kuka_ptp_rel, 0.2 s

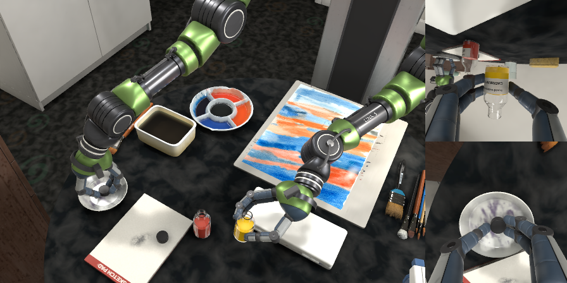R joints 11 36 46 -10 -43 -164, 721 -360 24, 0 0 -100, -93 37 0, 20, tips 0 -17 145, 12 21 147, -12 19 147. L joints -23 2 82 -68 -30 -30, 655 4 97, 76 -55 -34, 59 81 0, 31, tips 0 25 145, 12 -24 146, -12 -23 145. Torso joints 623. Camera 1043 170 835, -56 -36 -75, -54 84 0

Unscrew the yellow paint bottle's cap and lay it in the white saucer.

R: GRIP(27.0)
R: SET_thumb({thumb_x 0.0, thumb_y -3.3, thumb_z 0.1})
R: SET_index({index_x 0.0, index_y 2.5, index_z 0.1})
R: SET_middle({middle_x 0.0, middle_y 3.5, middle_z 0.2})
L: GRIP(15.6)
